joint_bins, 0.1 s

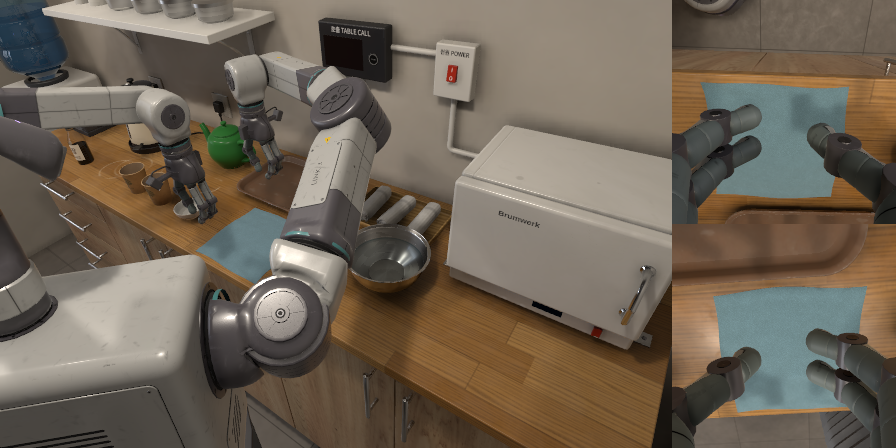R joints 122 28 -123 58 -61 85 -21, 682 -214 172, -1 0 -100, -72 -70 1, 29, tips 0 -24 145, 12 22 146, -12 22 146. L joints 134 3 -127 75 -44 72 96, 536 -65 174, 0 0 -100, 72 69 0, 30, tips 0 24 145, 12 -23 147, -12 -23 147. Torso joints 233. Camera -274 -305 727, 78 -6 -62, -14 -99 -8

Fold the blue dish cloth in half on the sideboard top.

123 130 127 131 126 122 129 59 128 128 128 128 128 128 128 128 128 121 124 126 125 126 123 129 59 128 128 128 128 128 128 128 128 128 128
